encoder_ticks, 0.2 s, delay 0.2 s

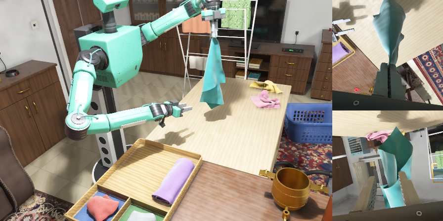R joints 55 56 -80 116 -76 6 -41, 554 -80 971, 42 88 -23, -90 43 1, 36. L joints 117 23 -87 75 -71 100 11, 642 83 1317, 12 -12 -99, 71 71 0, 2. Torso joints 661. Base. Camera 1060 -1191 1668, -43 75 -51, 88 46 -7
2669,2684,1140,3370,1186,2117,1582,36,3381,2310,1062,2901,1243,3181,2171,2,661,0,0,2048

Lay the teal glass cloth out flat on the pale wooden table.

2951,2660,801,3396,1288,1938,1584,36,3382,2309,1063,2899,1244,3182,2169,0,660,0,0,2048
